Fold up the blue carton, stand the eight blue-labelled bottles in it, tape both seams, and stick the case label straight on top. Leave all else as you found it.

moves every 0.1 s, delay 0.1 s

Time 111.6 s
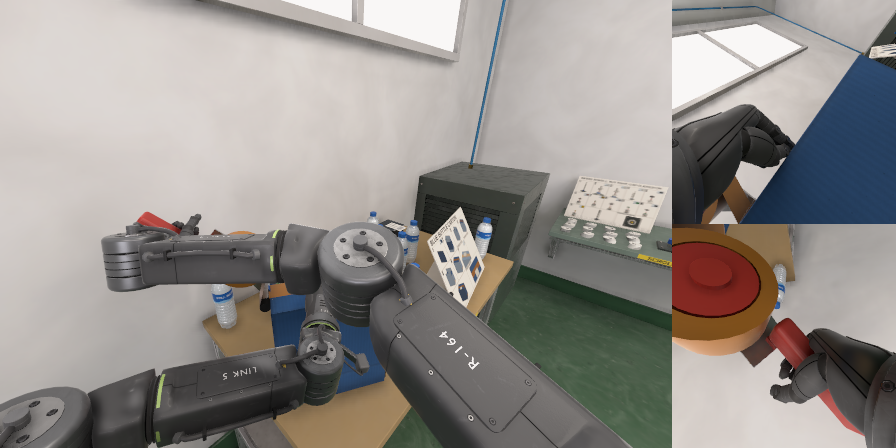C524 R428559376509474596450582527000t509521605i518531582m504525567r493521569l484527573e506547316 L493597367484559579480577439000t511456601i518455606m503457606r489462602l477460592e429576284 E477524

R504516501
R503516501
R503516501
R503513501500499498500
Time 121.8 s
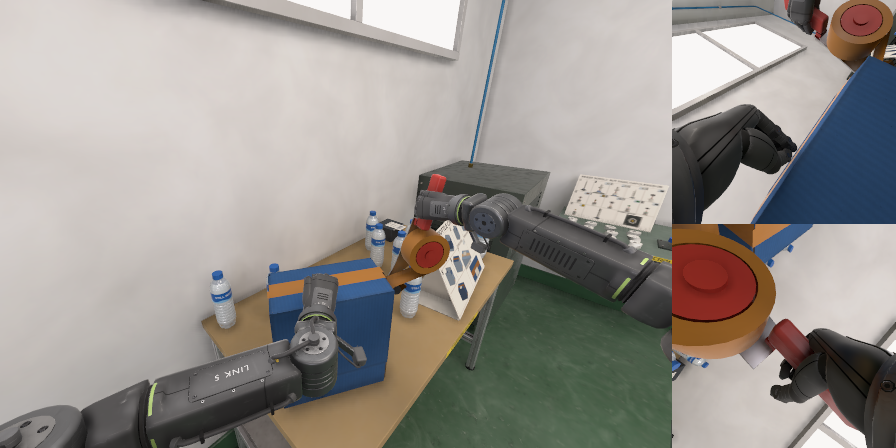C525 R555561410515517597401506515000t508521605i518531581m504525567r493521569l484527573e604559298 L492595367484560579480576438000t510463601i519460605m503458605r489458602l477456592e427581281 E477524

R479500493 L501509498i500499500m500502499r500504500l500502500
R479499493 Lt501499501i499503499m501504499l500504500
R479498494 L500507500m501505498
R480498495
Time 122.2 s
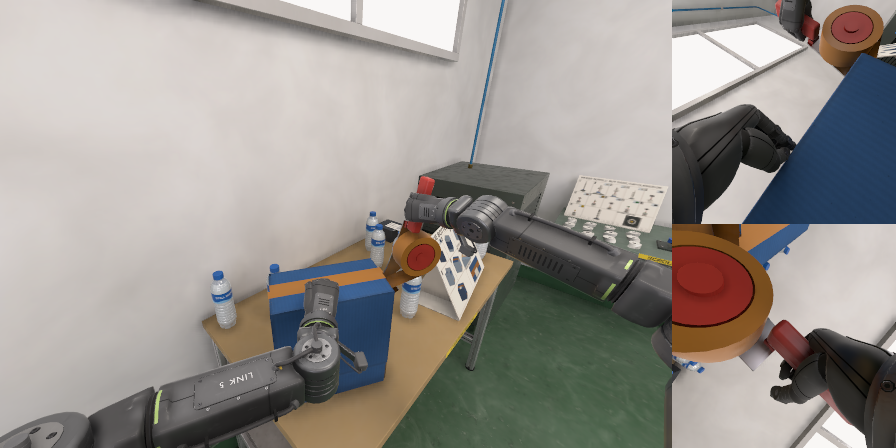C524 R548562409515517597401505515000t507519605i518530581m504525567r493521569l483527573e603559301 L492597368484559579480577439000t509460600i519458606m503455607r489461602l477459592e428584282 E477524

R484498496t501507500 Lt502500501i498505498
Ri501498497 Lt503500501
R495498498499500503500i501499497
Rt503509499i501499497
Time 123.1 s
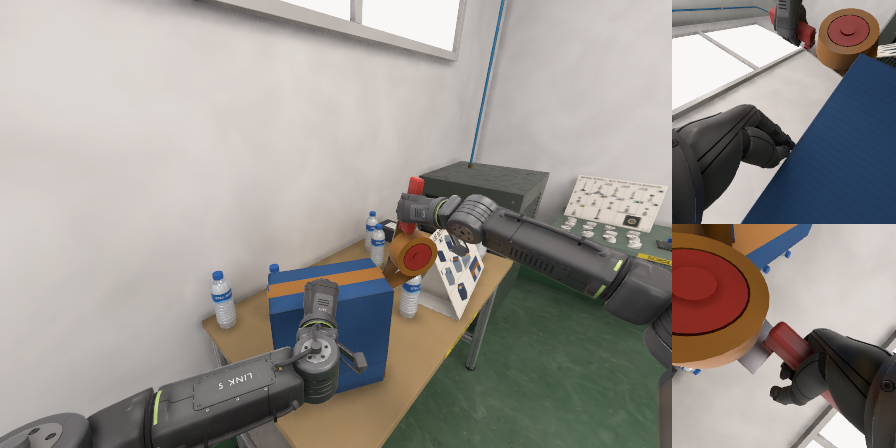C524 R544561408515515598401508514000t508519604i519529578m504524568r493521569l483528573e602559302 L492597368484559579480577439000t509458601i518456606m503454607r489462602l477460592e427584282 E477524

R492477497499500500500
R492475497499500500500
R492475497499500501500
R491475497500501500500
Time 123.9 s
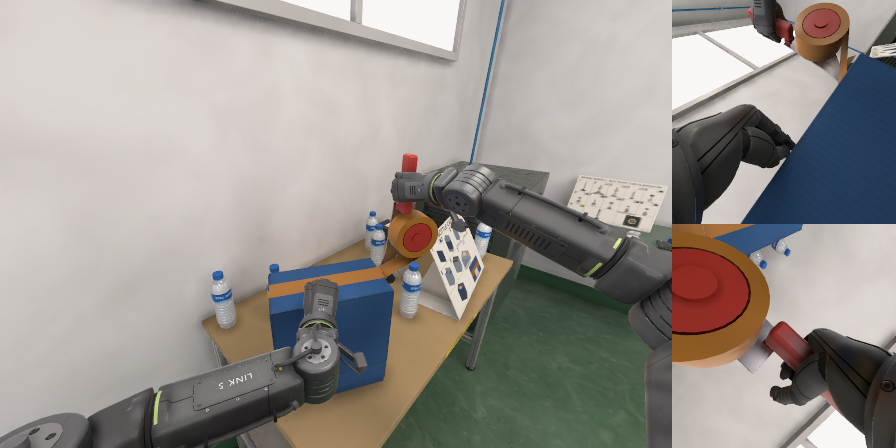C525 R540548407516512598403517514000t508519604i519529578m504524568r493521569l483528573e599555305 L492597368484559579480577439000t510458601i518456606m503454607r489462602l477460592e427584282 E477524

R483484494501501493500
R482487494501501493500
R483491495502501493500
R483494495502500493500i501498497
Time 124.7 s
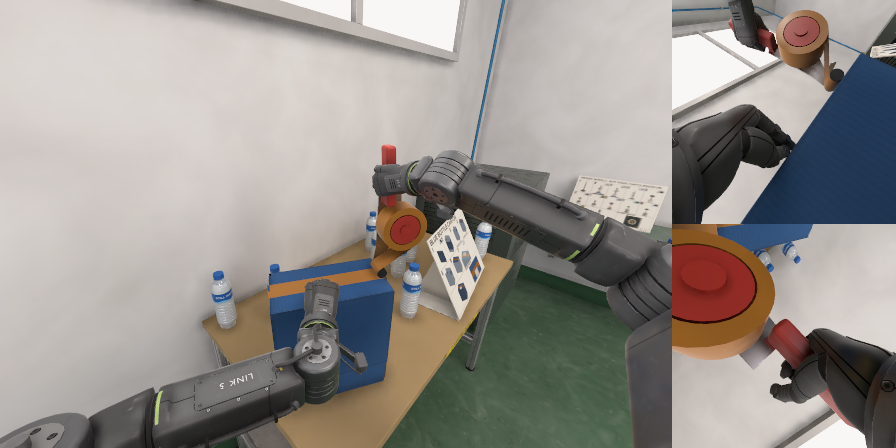C524 R529542404518503598407533516000t509522605i519530577m504525568r493521569l483527573e594551309 L492597368484559579480577439000t510457601i519456606m503454607r489462602l477460592e428584282 E477524

R482500494501500491500
R482500494501500491500
R482501495502500492500
R483501495502500492500
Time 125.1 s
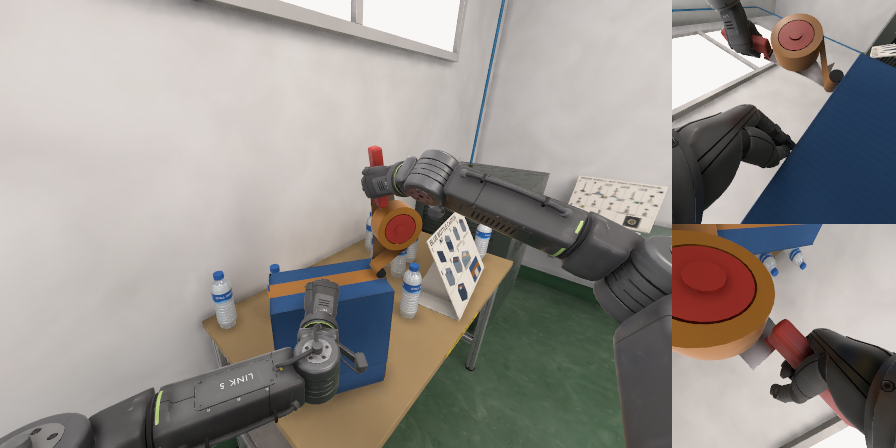C524 R524542403518500598410541517000t509521605i519530577m504525568r493521569l483527573e591549311 L492597368484559579480577439000t510457601i519456606m503454607r489462602l477460592e428584282 E477524

R483501495502500492500
R483502495502500492500
R482503495502500492500
R483504495502500493500
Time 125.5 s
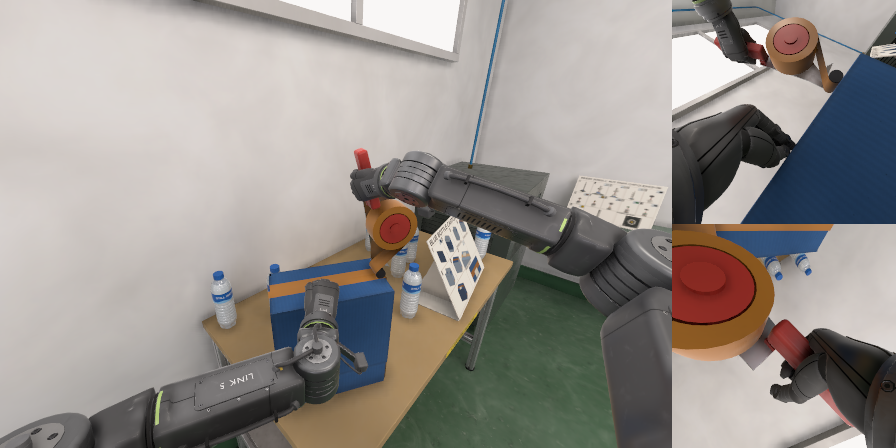C524 R518542401518496598414549518000t509521605i519530577m504525568r493521569l483527573e588548313 L492597368484559579480577439000t510457601i519456606m503454607r489462602l477460592e428584282 E477524

R483505495502500493500
R484506496502500494500
R483507496502500494500
R483508496502500494500
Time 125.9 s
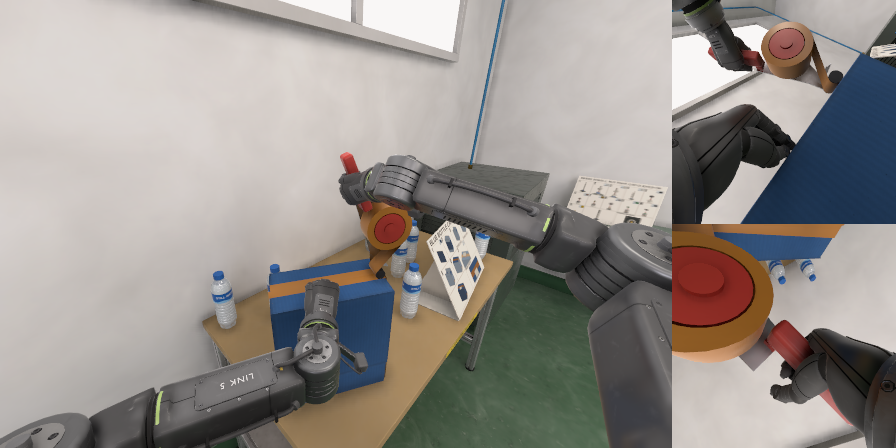C524 R513543400517492598419555519000t509521605i519530577m504525568r493521569l483527573e585547315 L492597368484559579480577439000t510457601i519456606m503454607r489462602l477460592e428584282 E477524

R482508495501500494500
R480507495501500496500
R477506494501500498500e484495507
R474505493501500499500
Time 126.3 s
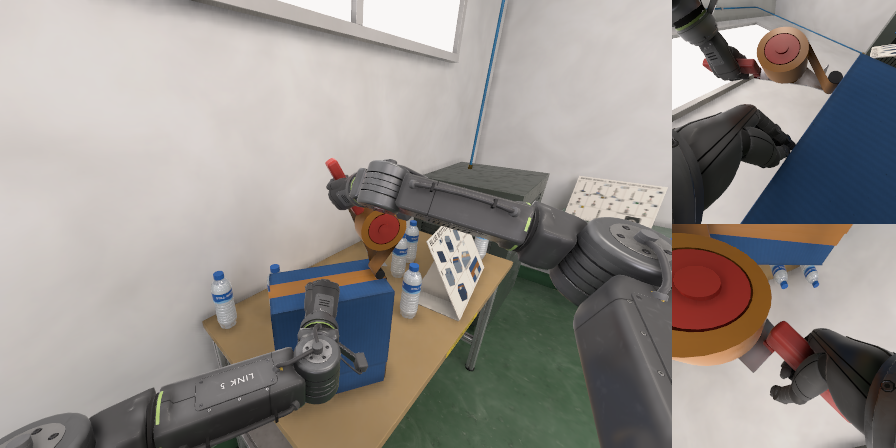C524 R507544398516490598423561519000t508520605i519530577m504525568r493521569l483527573e581546318 L492597368484559579480577439000t510457601i519456606m503454607r489462602l477460592e428584283 E477524

R472503492i501498497
R471503492
R471503492500501501500i501499496
R475503493
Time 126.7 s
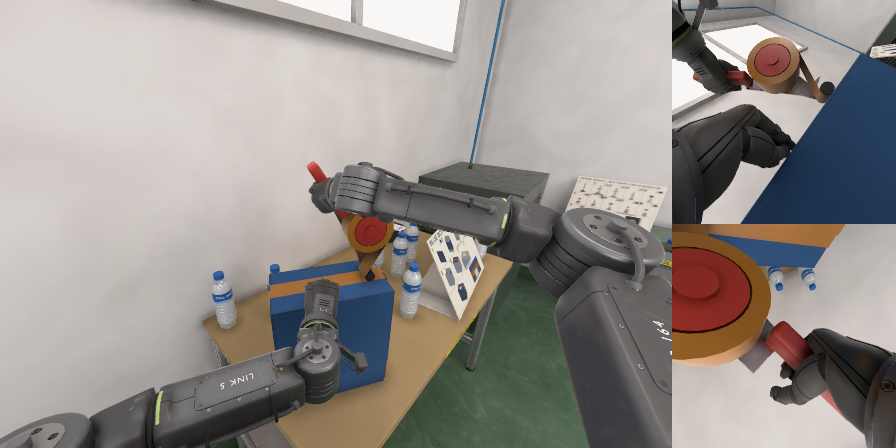C524 R498545396516488598425563520000t508519605i520530576m504525568r493521569l483527573e574544320 L492597368484559579480577439000t510457601i519456606m503454607r489462602l477460592e428584283 E477524

Ri501499496
Rt501506500
R498502500500500503500
hold
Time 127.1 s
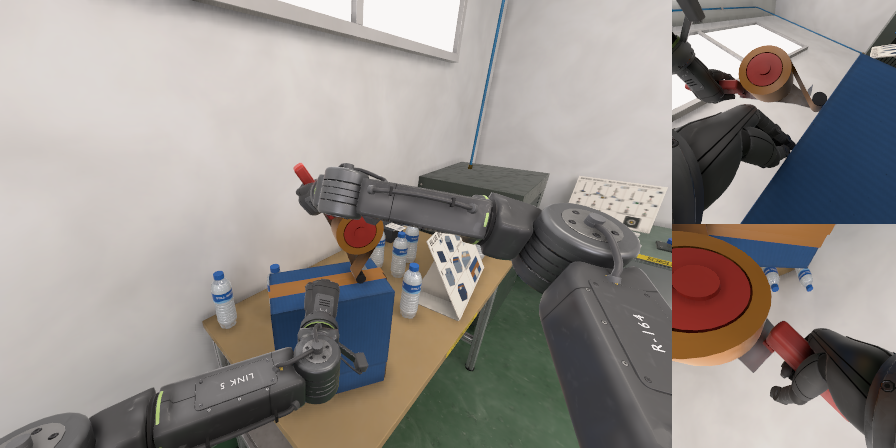C524 R493545394516488598426564520000t508519605i520530575m504525568r493521569l483527573e569543322 L492597368484559579480577439000t510457601i519456606m503454607r489462602l477460592e428584283 E477524

hold
R491503498500500502500
R481503496
R473504493501500501500
R469504492501500501500
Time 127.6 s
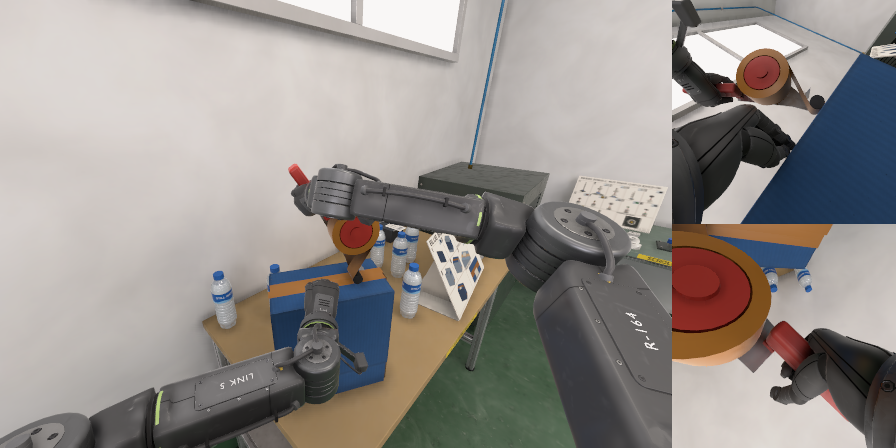C524 R489545394516488598427565520000t508519605i520530575m504525568r493521569l483527573e567543322 L492597368484559579480577439000t510457601i519456606m503454607r489462602l477460592e428584283 E477524

R468504491501500500500
R468504492501500500500e473495504
R468505492501500500500
R468505492501500500500
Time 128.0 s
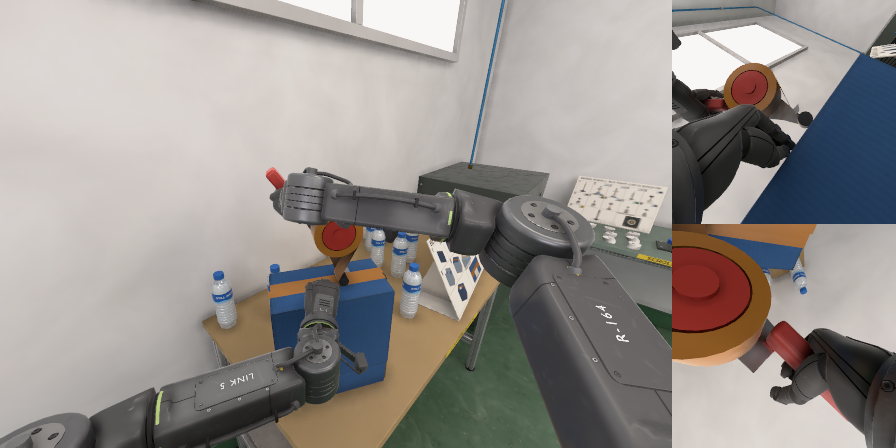C524 R479546391516486598429567521000t508519605i520530575m504525568r493521569l483527573e559541324 L492597368484559579480577439000t510457601i519456606m503454607r489462602l477460592e428584283 E477524

R468506491501500500500
R468506491501500499500
R469506491501500499500
R469506491501500499500
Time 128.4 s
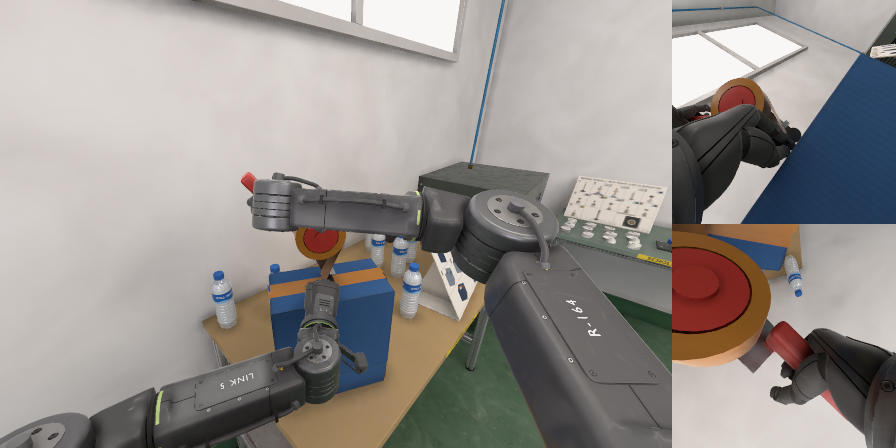C524 R469547388515484598432570522000t508519605i520530575m504525568r493521569l483528573e549540325 L493597368484559579480577439000t510457601i519456606m503454607r489462602l477460592e428584282 E477524

R469506492501500499500
R468506492501500499500
R468506491501500499500
R468506491501500499500
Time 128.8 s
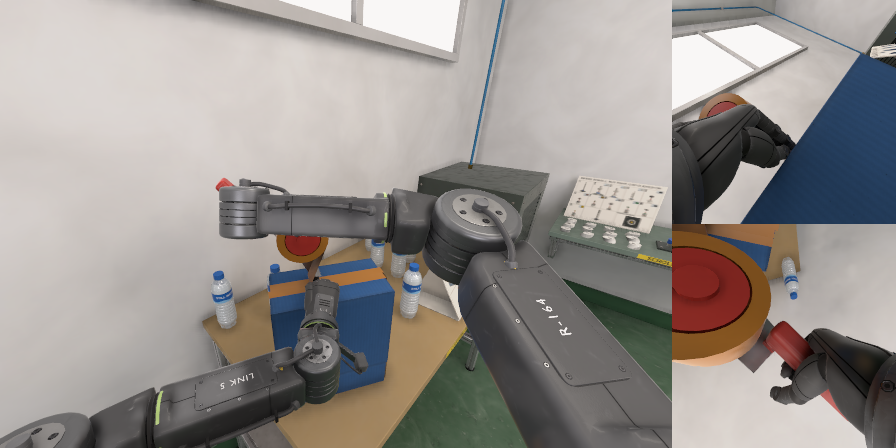C524 R458548385514482597436573523000t508519605i520530575m504525568r493521569l483528573e539539325 L493597368484559579480577439000t510457601i519456606m503454607r489462602l477460592e428584282 E477524

R468506491501500499500
R469506492501500499500
R471506492502500499500e469501493
R473507493502500499500
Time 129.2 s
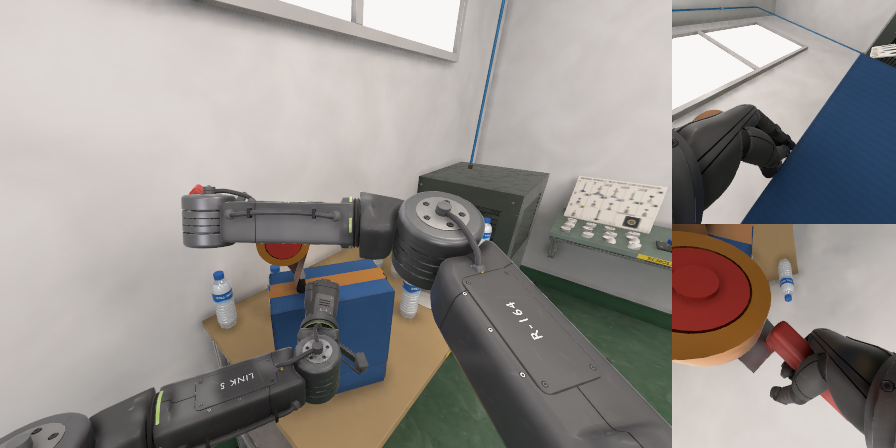C524 R448550383513480597440576524000t508519605i520530575m504525568r493521569l483528573e529540323 L493597368484559579480577439000t510457601i519456606m503454607r489462602l477460592e428584282 E477524

R474507493502500499500
R475507493501500498500
R475507493501500498500
R475507493501500498500
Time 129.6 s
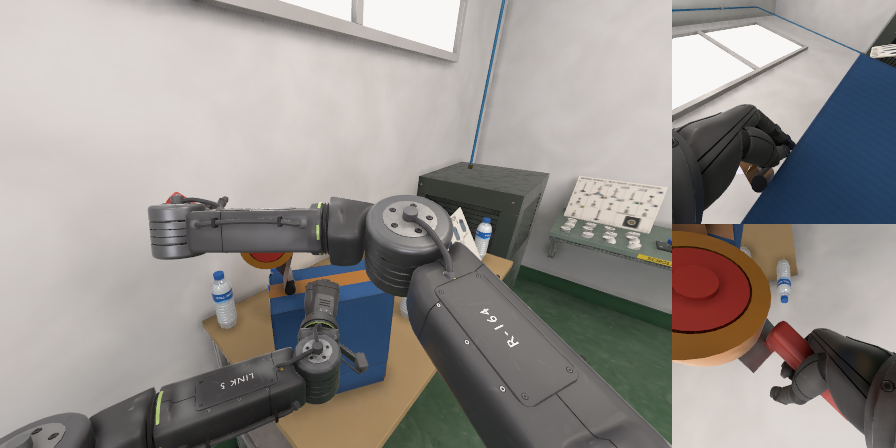C524 R440551380512477597444579525000t508519605i520530575m504525568r493522569l483528573e519540320 L493597368484559579480577439000t510457601i519456606m503454607r489462602l477460592e428584282 E477524

R475508493501500499500
R475508493501500499500
R475508493501500499500
R475507494501500498500e473517488
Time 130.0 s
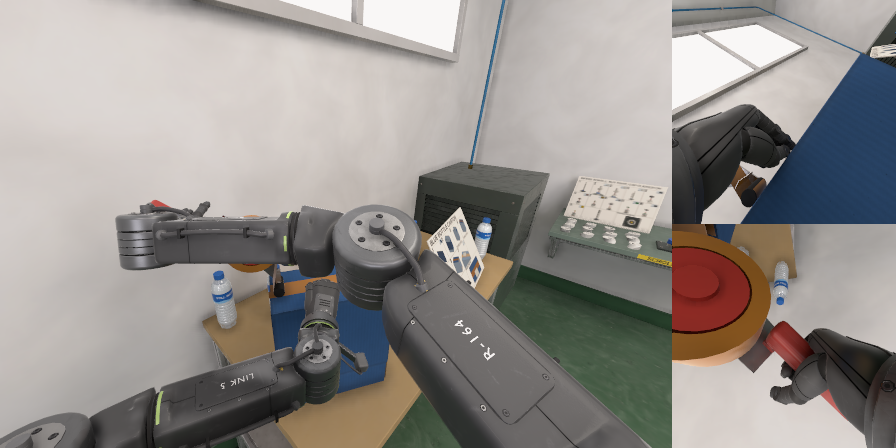C524 R431553378510475596449582526000t508519605i520530575m504525568r493522569l483528573e510542317 L493597368484559579480577439000t510457601i519456606m503454607r489462602l477460592e428584282 E477524

R475507494501500498500e473522488
R476508494501500498500e474523487
R480509494502500498500e477517487
R485507495503500496500t499504500
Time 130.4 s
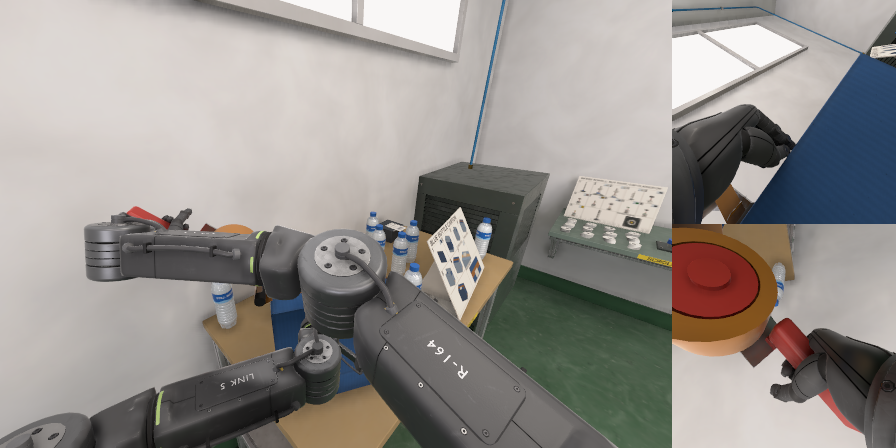C524 R423556376509474596453584527000t509522605i520531575m504525568r493521569l484527573e501548312 L493597368484559579480577439000t510457601i519456606m503454607r489462602l477460592e429584282 E477524

R488506496502499494500t498504500
R491507497502499492500t498505500
R495509498502500490500
R500510499503500487500e493513496
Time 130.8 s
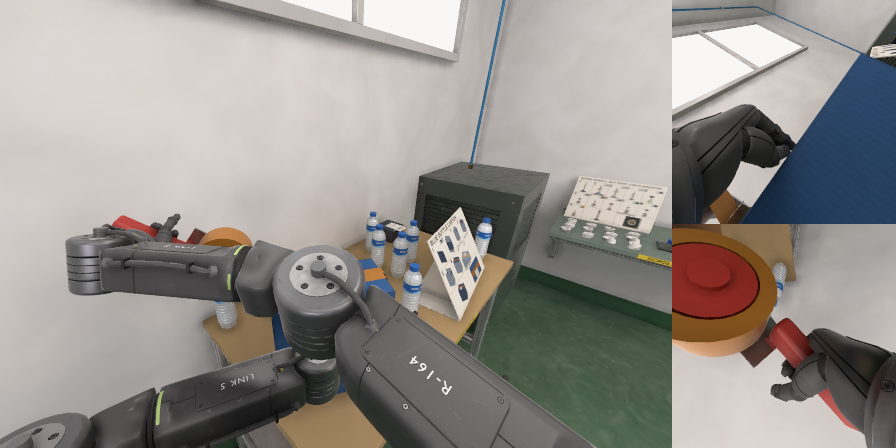C524 R418558374507471595458586529000t508522605i520532575m504526568r493521569l484527573e495551308 L493597368484559579480577439000t510457601i519456606m503454607r489462602l477460592e429584282 E477524

R505510501503500487500t499506499e499513501
R509509502503500488500e503508504
R508506502
hold
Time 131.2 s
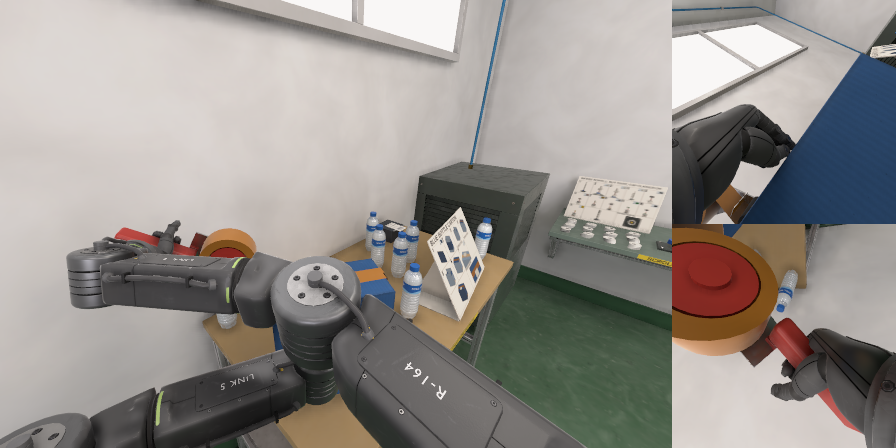C524 R419562374503467594469589533000t508523605i520532575m504526568r493521569l484527573e494554308 L493597368484559579480577439000t510457601i519456606m503454607r489462602l477460592e429584282 E477524

hold
hold
R504503501
R504507501
R504511501
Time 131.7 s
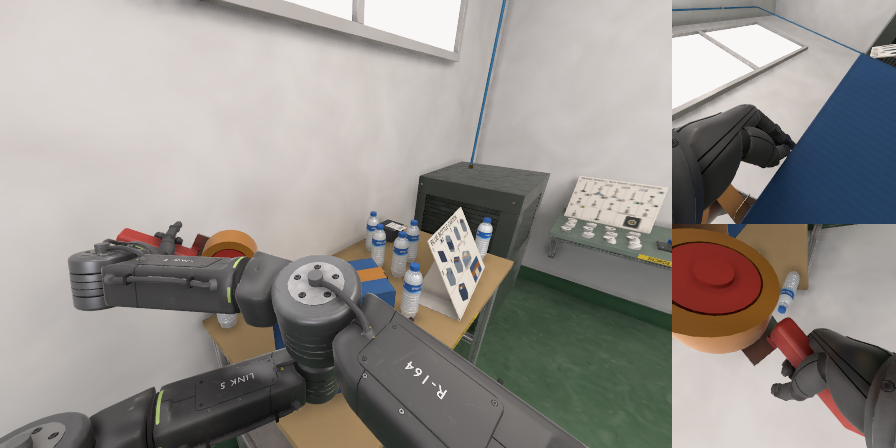C524 R420562374504466594469589533000t508523605i520532575m504526568r493521569l484527573e495554309 L493597368484559579480577439000t510457601i519455606m503454607r489462602l477460592e429584282 E477524

R504512501
R503513501
R503513501
R503513501e501512501
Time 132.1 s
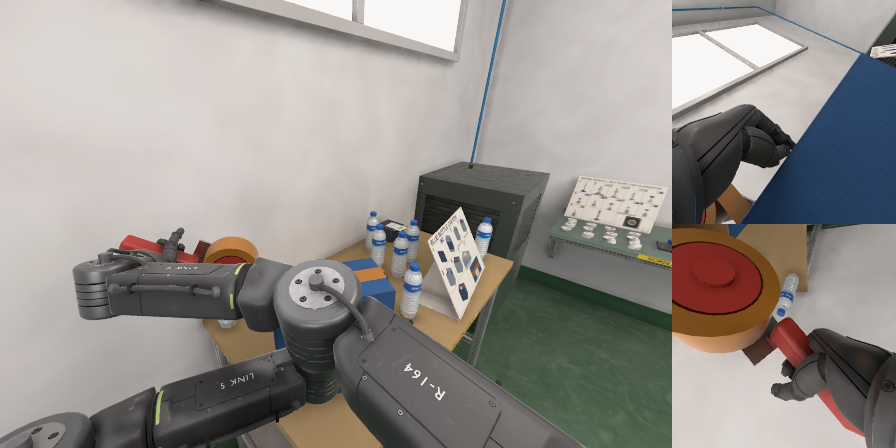C524 R420566374504466594469589533000t508523605i520532576m504526568r493521569l484527573e495556309 L493597368484559579480577439000t510457601i519455606m503454607r489462602l477460592e429584282 E477524

R504512501e500513502
R504513501e501515502
R504512501e500509501
R503509501e500507500
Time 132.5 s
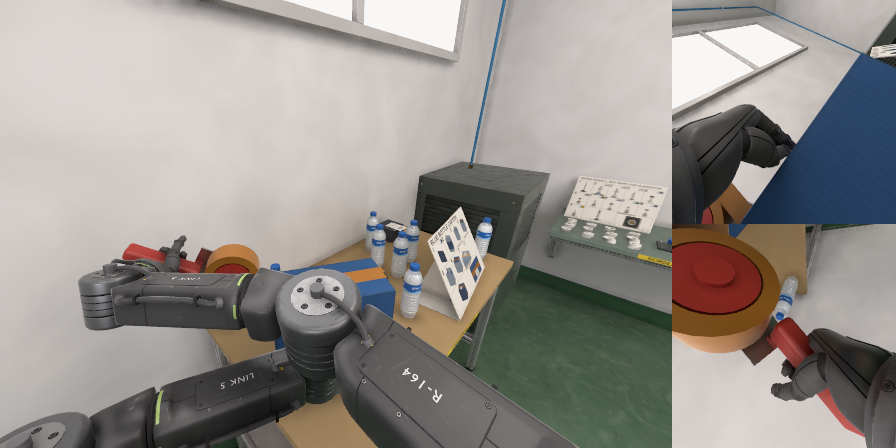C524 R420571374504467594469589533000t508523605i520532576m504526568r493521569l484527573e495560310 L493597368484559579480577439000t510457601i519455606m503454607r489462602l477460592e429584282 E477524

Re500502499
hold
hold
hold
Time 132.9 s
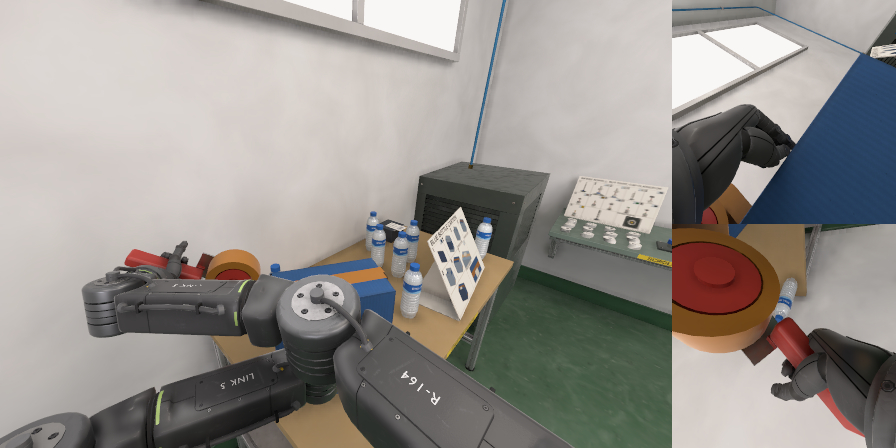C524 R420573375504466594469589533000t508523605i520532576m504526568r493521569l484527573e495561310 L493596368484559579480577439000t510457601i519455606m503454607r489462602l477460592e429584282 E477524

hold
R507495502499499501500
R510491503498499505500
R513488504497499509500
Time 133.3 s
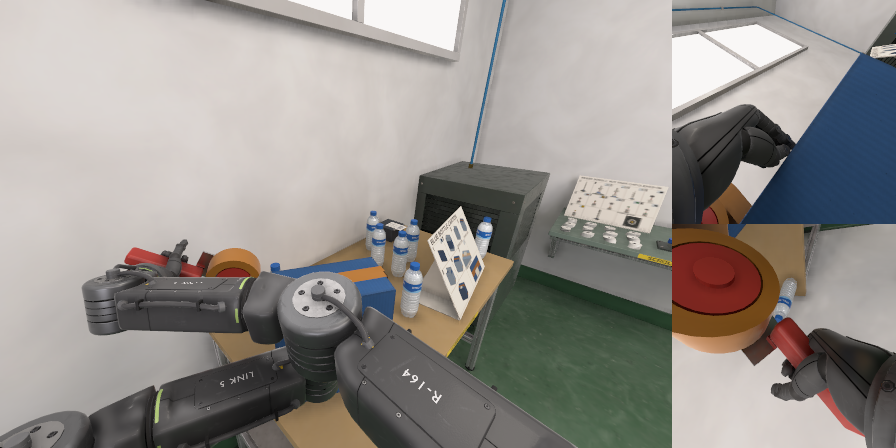C524 R420572375504467594467589532000t508523605i520532576m504526568r493521569l484527573e496560310 L493596368484559579480577439000t510457601i519455606m503454607r489462602l477460592e429583282 E477524

R514487504496500511500
R514487504496500512500
R513486503496500514500
R513485503496500515500
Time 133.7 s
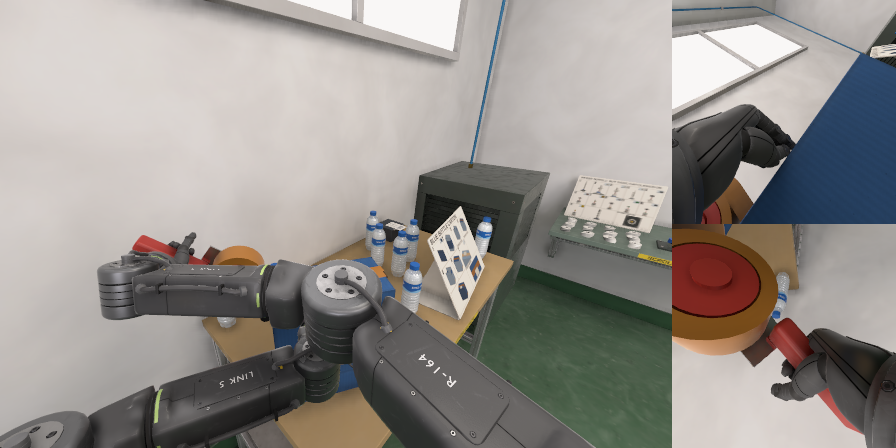C524 R424568376508472596455584529000t508523605i520532575m504526568r493521569l484527573e501559314 L493596368484559579480577439000t510457601i519455606m503454607r489462602l477460592e428583282 E477524

R513483503495500516500
R510479503494500518500
R507474502494500519500
R501466500495500517500
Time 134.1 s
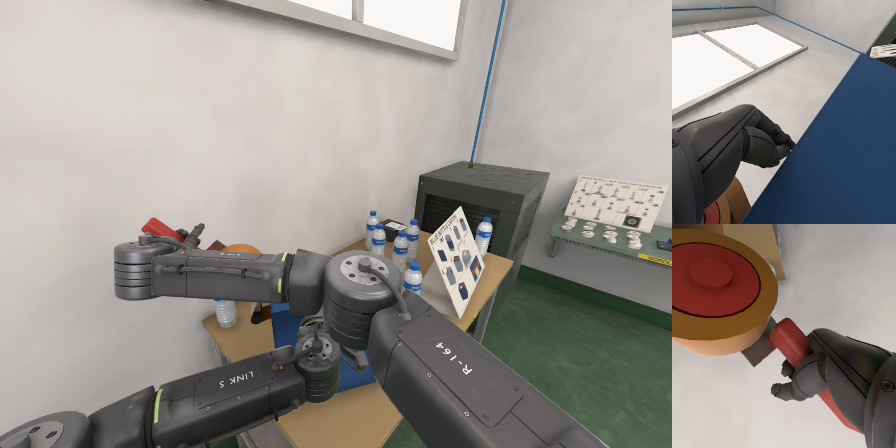C524 R428563377513479597439575524000t508523605i520532575m504526568r493521569l484527573e507557318 L493596368484559579480577439000t510457601i519455606m503454607r489462602l477460592e428583282 E477524

R496458499497500512500e497477495 L501504500
R491452497498500508500e490468489 L502497496
R489450496498500506500e487462484 L504488491
R490452495498500505500e486465482 L505478486
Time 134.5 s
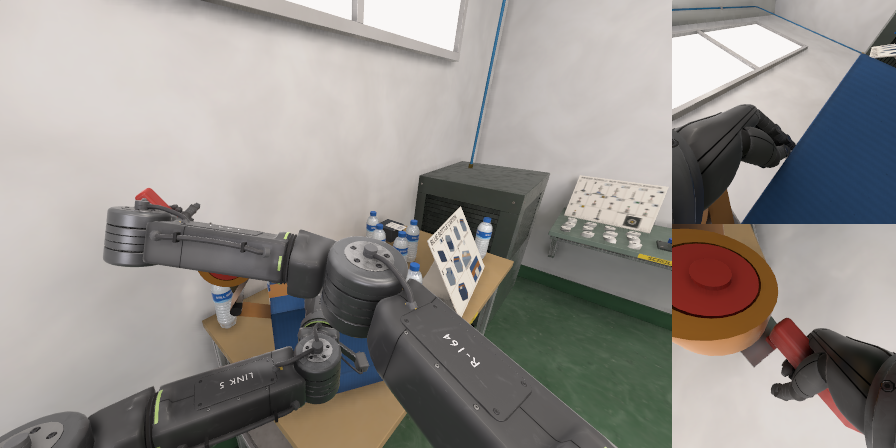C525 R426551376516485598428566522000t508523605i520532575m504526568r493521569l484527573e507552317 L493597367484559579480576439000t510458602i519456606m503455607r489462602l477460592e428584282 E477524

R492458494 L505471483
R494470494500499502500 L505470482t503497499r500496500l500496500
L504474485t503496499i499505498
R500494498500500500500 L503482490t503494498i499506497r500497500
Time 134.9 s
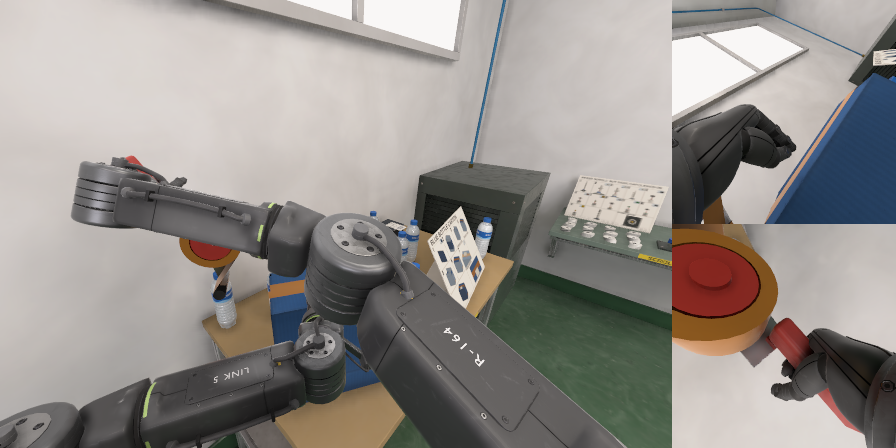C525 R423539375516487598425563521000t508523605i520532575m504526568r493521569l484527573e503542312 L495588362484559579480576438000t511460602i518458605m503457606r489460602l477458592e427580282 E477524

Lt503493498i499506497m501505497
Lt503492497i499507497
Lt503496498i499505498
Lt502502501i499502500m500504498
Lt502503501i499501500
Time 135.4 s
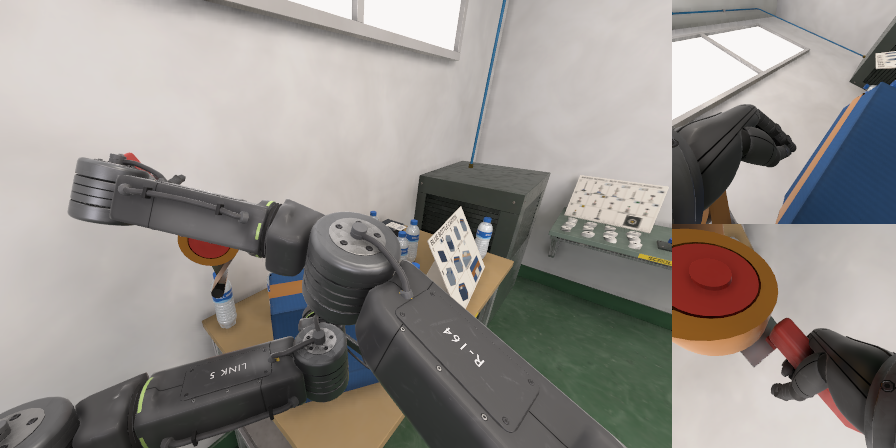C525 R423538375517487598425563521000t508523605i520532575m504526568r493521569l484527573e502542311 L495585360484560579480576438000t511459602i518459605m503456606r489458602l477456592e427579282 E477524

Lm500503498
Lt502502500i500502499
R503499499 L501500499
R503499499 Lt501501500
Lm500502499
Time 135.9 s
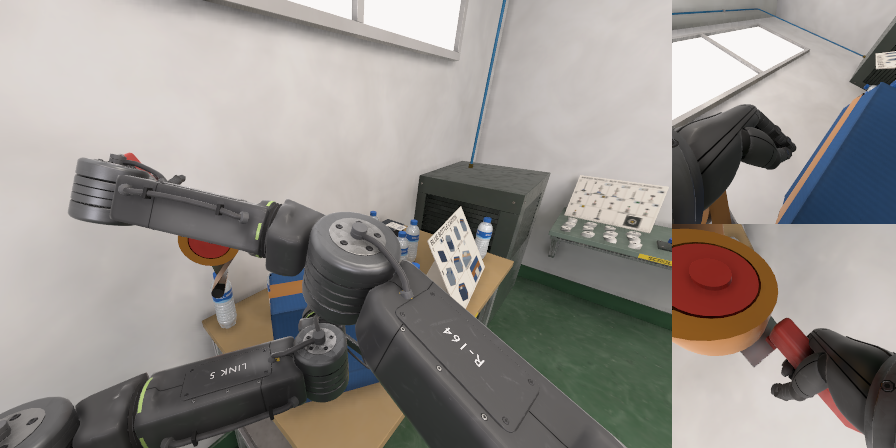C525 R423538375517487598425563521000t508523605i520532575m504526568r493521569l484527573e503542311 L495585360484559579480576438000t510461602i518460605m503457606r489458602l477456592e427579282 E477524

R502499499 Lt501501500i501499500
L501499499
hold
hold
R507493499501499499500e506495502 L485501499497498503500
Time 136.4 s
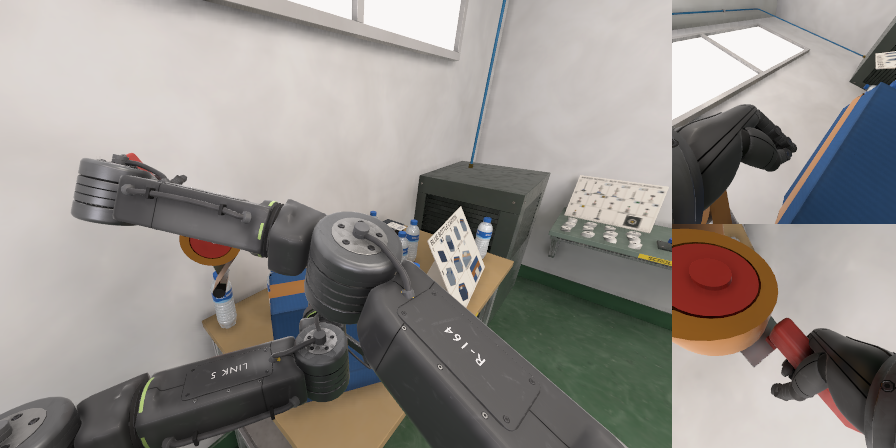C525 R424538375517487598425563521000t508523605i520532575m504526568r493521569l484527573e503542311 L495585360484559579480576438000t510462602i519460605m503457606r489458602l477456592e427579282 E477524

R513487499502499499500e513490505 L467503500493496507500
R520479501504499499500e521485507 L446505502488494510500
R524474501506499499500e525485509 L433506503485492512500t501501500
R528471502506499499500e528485509 L424506501484491513500
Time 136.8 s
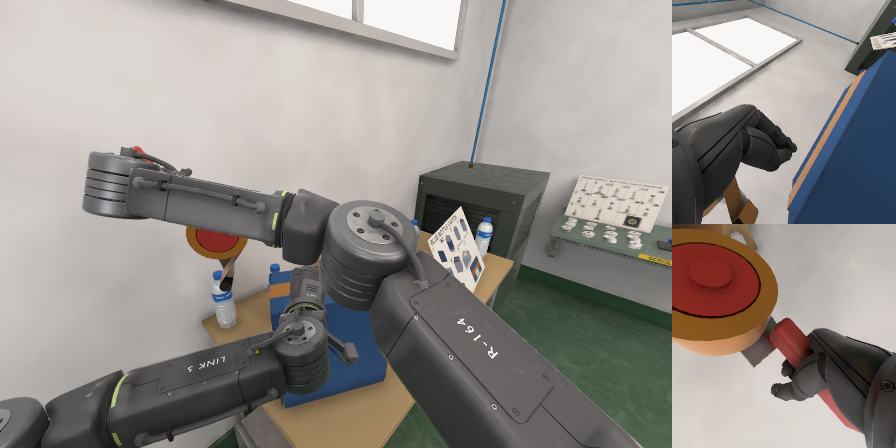C525 R428534376515484597425562522000t508523605i520532575m504526568r493521569l484527573e507539313 L484587361476564573477569431000t510462602i519460605m503457606r489458602l477456592e422577281 E477524

R530471501506499499500 L420504500483491514500
R532473501506499499500 L419502495482491512500i501498501e460478479
R534475501506499498500 L419500491482490510500e462478477
R535478501505500498500 L420497486482490508500
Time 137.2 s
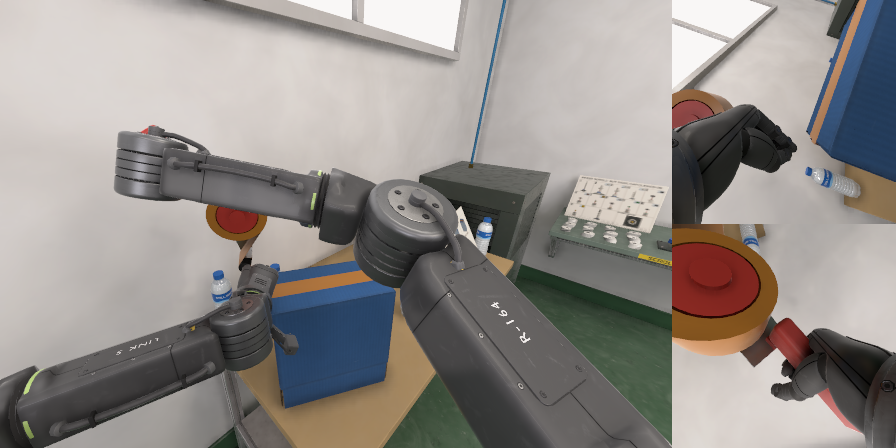C525 R437525376514477596425561525000t508523605i520532575m504526568r493521569l484527573e517534316 L457589361459572556476551417000t510462601i519460605m503457606r489458602l477456592e408570275 E477524

R537480500504500498500 L421494481482490506500
R538484499 L422491476483490503500e466478469
R540487499501501498500 L424489472483489501500e467465465
R543490498 L426488466483489498500t500501501i499500500e469459461
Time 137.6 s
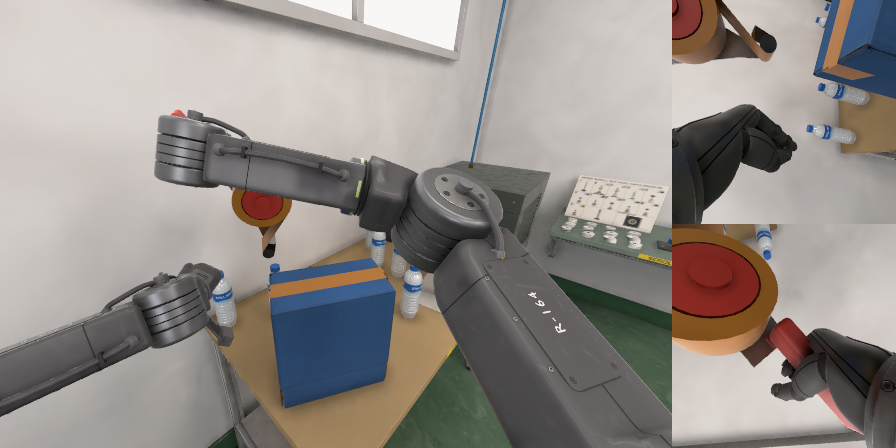C525 R449520377513472595425561528000t508523605i520532575m504526568r493521569l484527573e529532319 L430588354450578536483532407000t511462601i520459605m503457606r489458602l477456592e395564265 E477524

R546492497 L428486461484490496500m501502499e471459456
R549495496499501499500e545494499 L432483455484490492500i499501500e472469451
R551499495498501499500e548491496 L435482449485491488500e474475447
R555505492496502499500e552488491 L441481443487492483500e475482442
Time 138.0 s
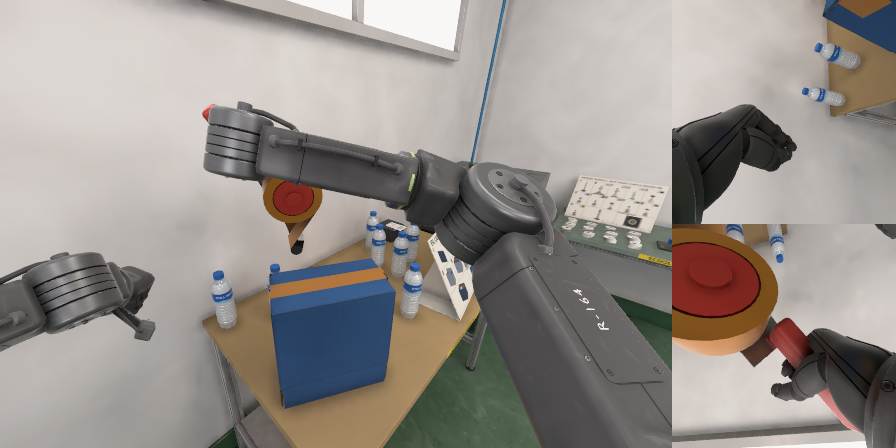C525 R464517376513472595426561528000t508523605i520532575m504526568r493521569l484527573e543531320 L406584341451586516495515401000t511462602i519459605m503457606r489458602l477456592e384551251 E477524

R558510490494502500500e555492489 L446479438489493479500m500502499e476490437
R562517486491502501500e559495485 L456478433492495474500
R564522484490502502500e560503484 L465477432494497470500
R558523483489502502500e553508486 L475479438497499471500
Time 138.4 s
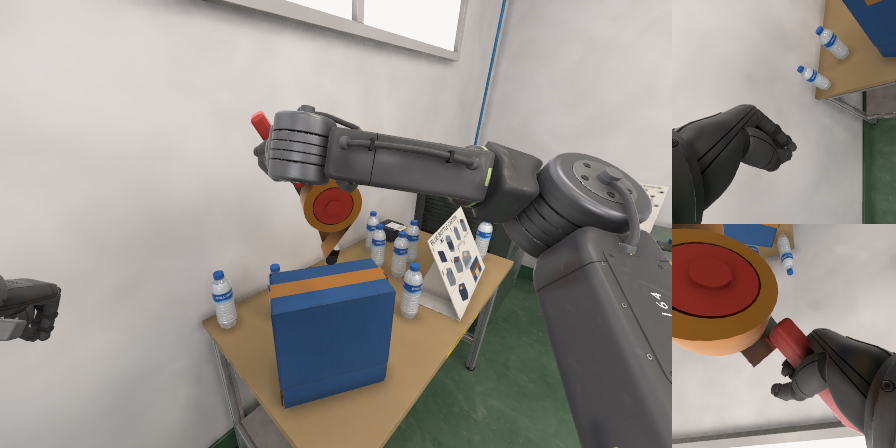C525 R483521373515478596426562526000t508523605i520532575m504526568r493521569l484527573e562528317 L389577321473596502504503400000t510462602i519459605m503457606r489458602l477456592e376547230 E477524

R547520485491501502500e543512489 L482482449499500475500
R530513491493501501500e526509493 L490489467499500484500
Re511505497 L495495484499500491500
hold
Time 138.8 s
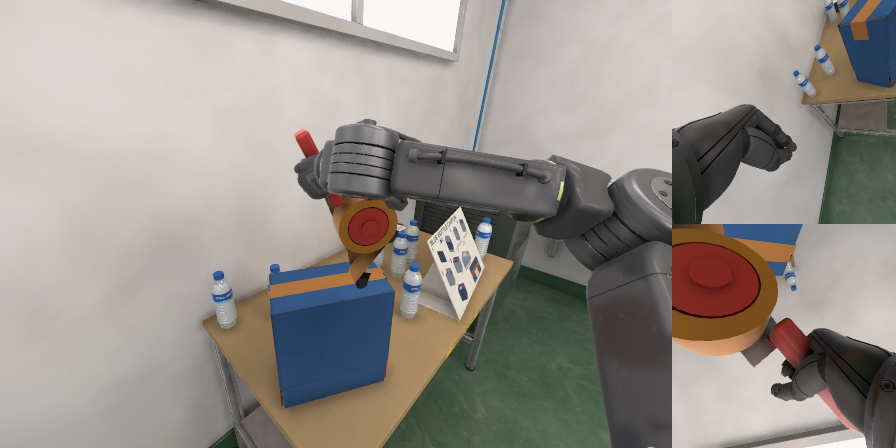C524 R497528369516486598425562521000t508523605i520532575m504526568r493521569l484527573e577531313 L384572306498600501505501400000t510462602i519459605m503457606r489458602l477456592e372551212 E477524

hold
R501499498 Lt500501500
hold
hold
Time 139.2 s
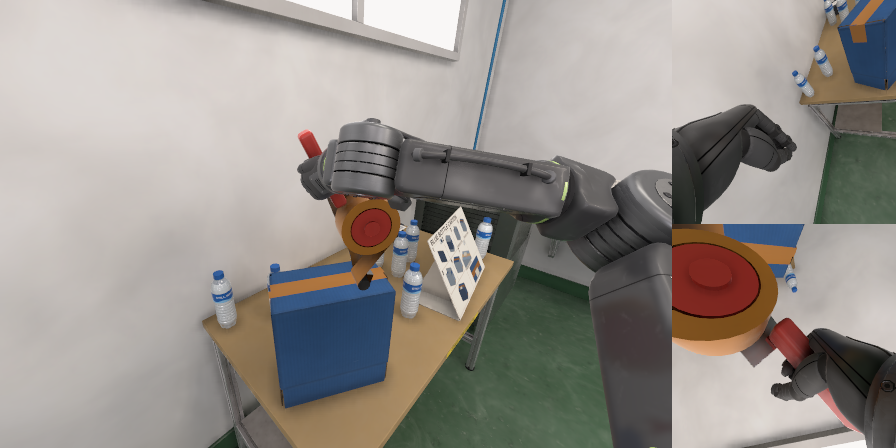C525 R498528369516488598425563521000t508523605i520532575m504526568r493521569l484527573e578531312 L384572305501600500505500400000t510462602i519459605m503457606r489458602l477456592e372551211 E477524

L501499498
L501499498
hold
R501498498
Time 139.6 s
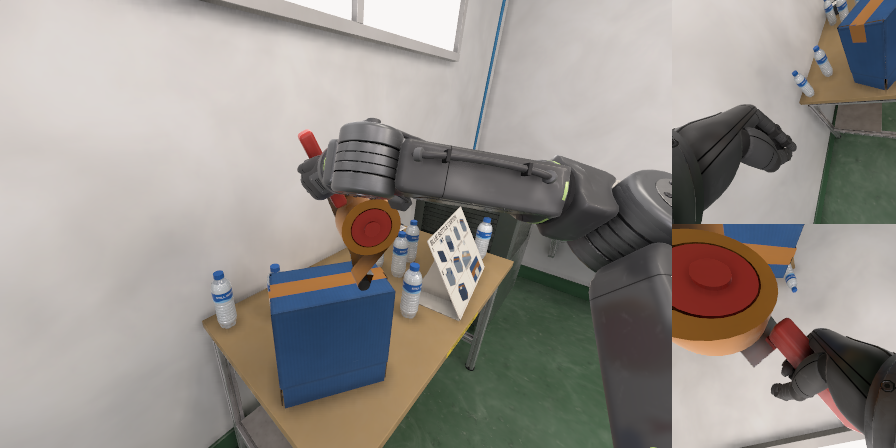C525 R498528369516488598425563521000t508523605i520532575m504526568r493521569l484527573e578531313 L384572305500600500505500400000t510462602i519459605m503457606r489458602l477456592e372551211 E477524

hold
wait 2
R501499499
B500498501
B501492504
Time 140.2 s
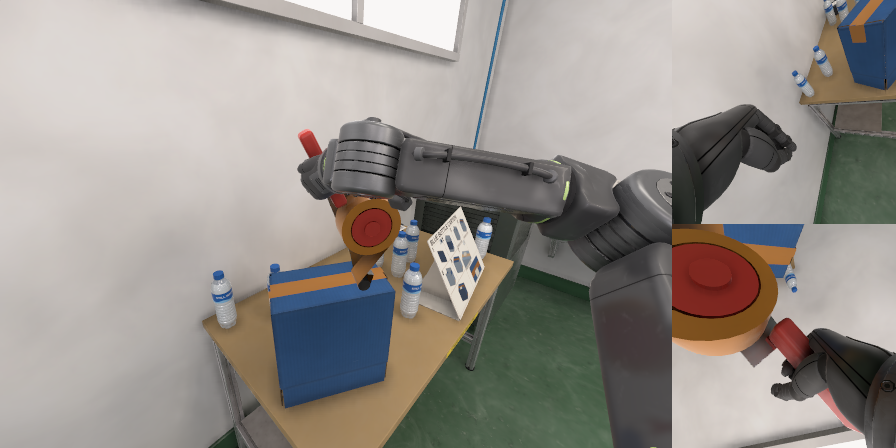C525 R498528369516488598425563521000t508523605i520532575m504526568r493521569l484527573e578531313 L384572305500600500505500400000t510462602i519459605m503457606r489458602l477456592e372551211 E477524

B503484508
B505475512
B506466516
B508458520
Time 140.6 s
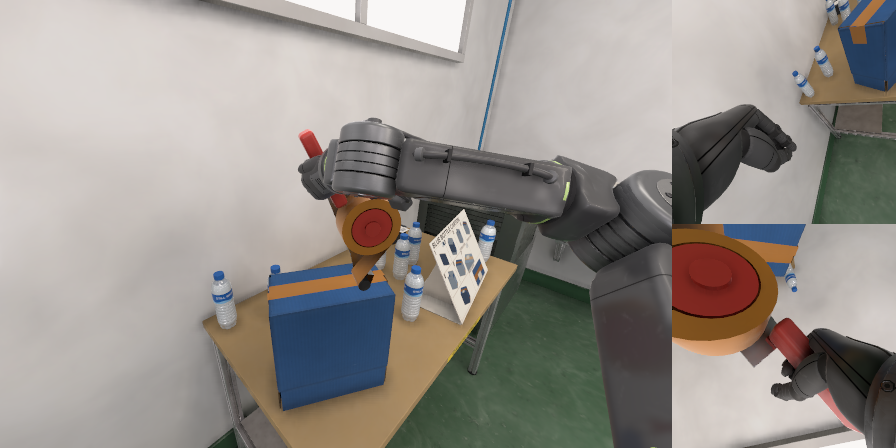C524 R498528369516487598425563521000t508523605i520532575m504526568r493521569l484527573e580532313 L384572305501600500505500400000t510462602i519459605m503457606r489458602l477456592e373551212 E477524

Li499501499 B509452524
B510446527
B511440529
Li500501500 B512436531
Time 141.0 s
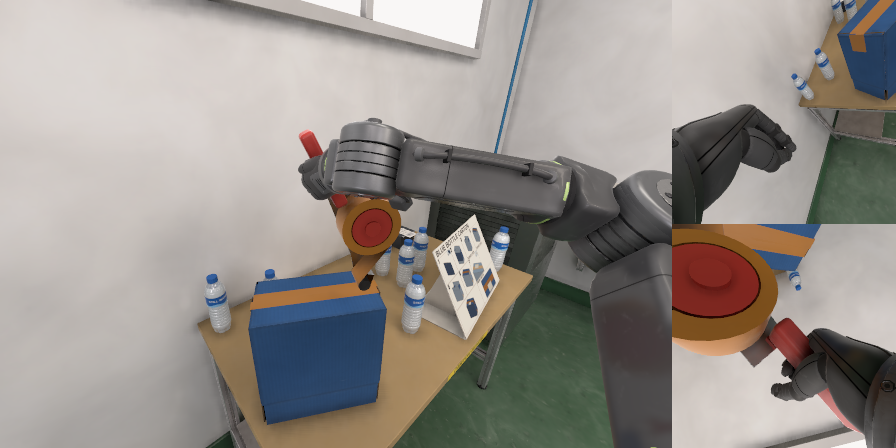C525 R498528369516488598425563521000t508523605i520532575m504526568r493521569l484527573e579531313 L384572305500600500505500400000t510462602i518459605m503457606r489458602l477456592e372551211 E477524

B513433533
B514430534
B514429535
B514430535
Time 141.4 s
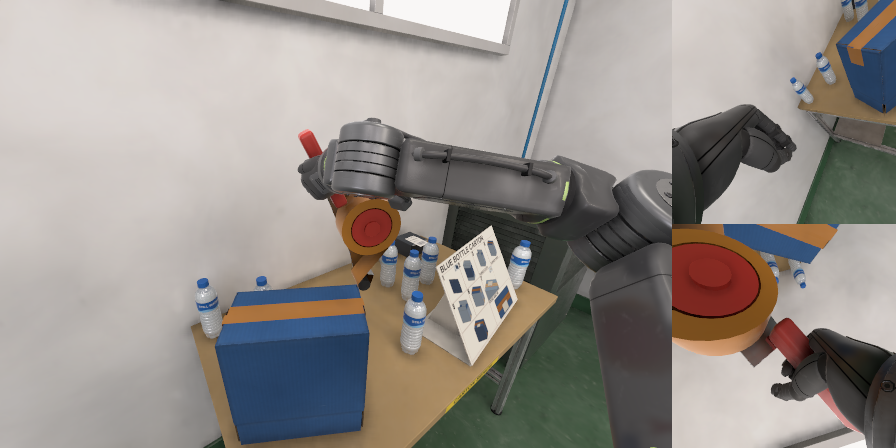C524 R498528369517488598425563521000t508523605i520532575m504526568r493521569l484527573e578531313 L384572305500600500505500400000t510463602i519459605m503457606r489458602l477456592e372551212 E477524

B514431534
B513433532
B512437530
B511441528
